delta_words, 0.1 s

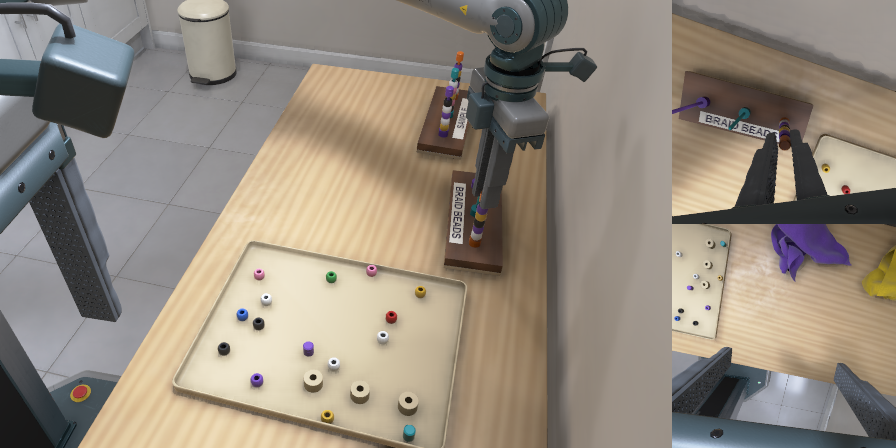R -162 286 171, 0 100 0, -18 0 -98, 128. L 214 533 646, 0 100 0, 21 0 -98, 17. Base. Camera 655, 0 68 74, 100 0 0

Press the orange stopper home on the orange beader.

R right 1 tipaway 0 L right 1 close 3 B500500500
